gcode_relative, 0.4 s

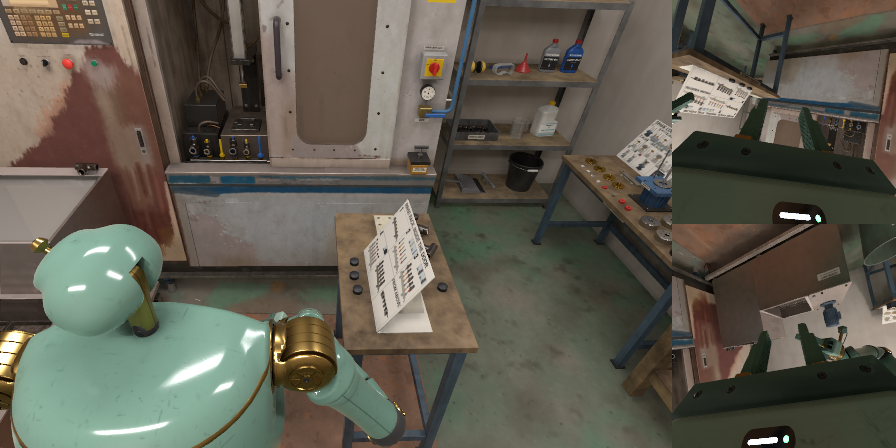R 308 -86 1039, 23 81 -54, -96 28 0, 39. L 347 162 1037, 66 -52 -54, 61 79 0, 44. Base. Camera -414 -235 1991, 79 -9 -61, -9 -100 3

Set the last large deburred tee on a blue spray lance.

M100 (base) -9.2 -29.6 1.0
